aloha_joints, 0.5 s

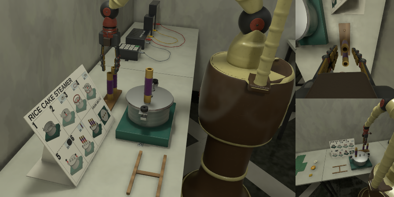R joints -8 28 32 80 1 40 -89, 649 87 193, 0 1 -100, 99 12 0, 52. Torso joints 335. Base. Camera 141 1211 760, 22 -83 -51, -95 -30 6
[-0.135, 0.486, 0.553, 1.396, 0.010, 0.701, -1.560, 0.39, 0.335, 0.000, 0.000, 0.000]

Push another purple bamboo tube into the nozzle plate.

[-0.140, 0.522, 0.566, 1.380, 0.009, 0.671, -1.554, 0.33, 0.335, 0.000, 0.000, 0.000]
